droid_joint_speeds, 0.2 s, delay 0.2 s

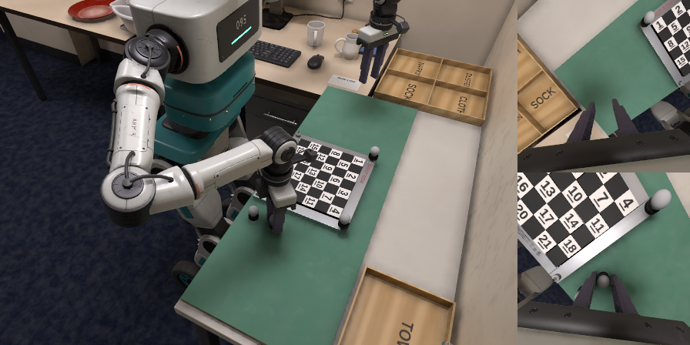R joints 63 60 -79 122 -108 87 17, 365 -247 29, 0 0 -100, 71 -71 0, 34. L joints 80 66 -74 110 -91 98 14, 424 326 147, 0 0 -100, -49 -87 0, 40. Torso joints 359. Base. Camera 586 -760 788, -32 62 -72, 89 45 -1

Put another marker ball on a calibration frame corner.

[0.05, 0.01, 0.04, 0.03, 0.07, 0.06, 0.01, 0.83, 0.00, 0.00, 0.00, 0.00, 0.00, 0.00, 0.00, 0.69, 0.000, 0.000, 0.000, 0.00]
